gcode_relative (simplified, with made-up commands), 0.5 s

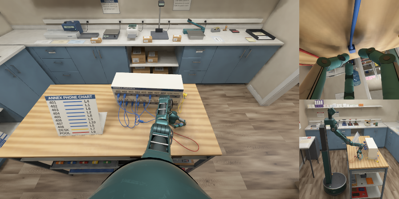R 509 -227 33, -8 -74 -67, 63 -56 54, 23, tips 0 -8 153, 27 16 153, -17 10 153. Base. Head 0 50. Camera 107 0 785, 64 0 -77, 0 -100 0

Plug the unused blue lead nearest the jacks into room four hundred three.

G91 G1 X-0.4 Y0.0 Z-12.6 A0.0 B0.0 C0.0 S23.3
